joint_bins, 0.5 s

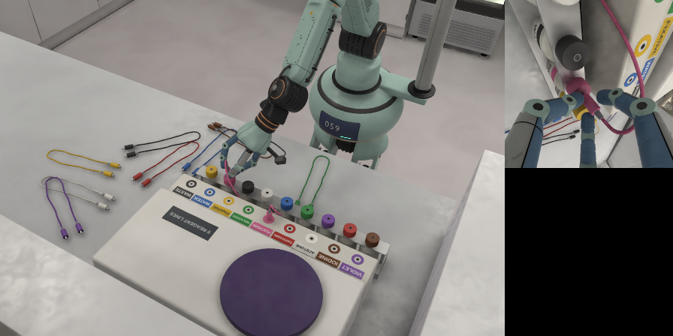R joints 2 25 105 -60 24 88, 598 -108 127, 48 -37 -79, 63 -49 61, 22, tips 0 -16 147, 18 9 147, -18 9 147. Torso joints 298. Base. Camera 1360 392 1027, -62 -35 -70, -50 86 1

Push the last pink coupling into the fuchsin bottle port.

127 124 128 136 131 120 42 128 125 128 128 128 128 128 129 128 128 128 128 128
